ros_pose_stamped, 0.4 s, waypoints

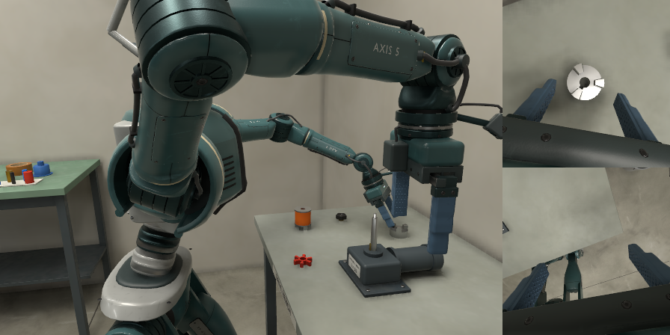R 409 -309 323, 0 0 -100, 0 -100 0, 110. L 626 346 56, 44 -24 -87, -48 -88 0, 80. Base. Camera 203 -765 523, -3 97 -25, 100 2 -3
right_pose: {position: {x: 0.4089, y: -0.3089, z: 0.3229}, orientation: {x: -1.000, y: 0.000, z: 0.000, w: 0.000}}
right_gripper: {position: 0.1100}
left_pose: {position: {x: 0.6256, y: 0.3462, z: 0.0564}, orientation: {x: 0.937, y: -0.239, z: 0.248, w: 0.063}}
left_gripper: {position: 0.0800}
base: {forward: 0.0000, left: 0.0000, turn_left: 0.000}

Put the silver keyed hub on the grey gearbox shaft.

right_pose: {position: {x: 0.4090, y: -0.3088, z: 0.3229}, orientation: {x: -1.000, y: 0.000, z: 0.000, w: 0.000}}
left_pose: {position: {x: 0.6448, y: 0.3395, z: 0.0195}, orientation: {x: 0.936, y: -0.238, z: 0.249, w: 0.063}}
base: {forward: -0.0001, left: 0.0002, turn_left: 0.000}
